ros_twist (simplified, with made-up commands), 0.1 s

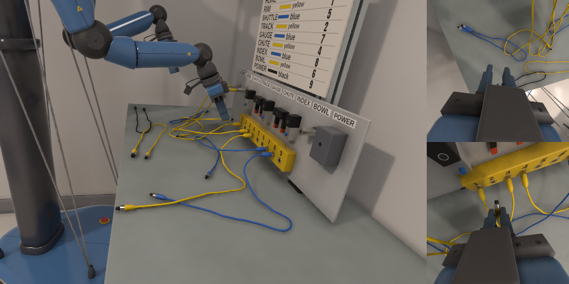R 582 20 101, 46 5 -89, 12 -99 0, 14. L 362 277 204, 36 -8 -93, -22 -97 0, 25. Base. Camera 505 -876 362, 5 92 -38, 99 -1 12

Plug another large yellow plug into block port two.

right_twist: {linear: {x: 0.097, y: 0.002, z: -0.058}, angular: {x: -0.02, y: 0.01, z: 0.35}}
right_gripper: {position: 0.000}
left_twist: {linear: {x: 0.000, y: 0.000, z: 0.000}, angular: {x: 0.00, y: 0.00, z: 0.00}}
left_gripper: {position: 0.025}
cmd_vel: {linear: {x: 0.000, y: 0.000}, angular: {z: 0.00}}
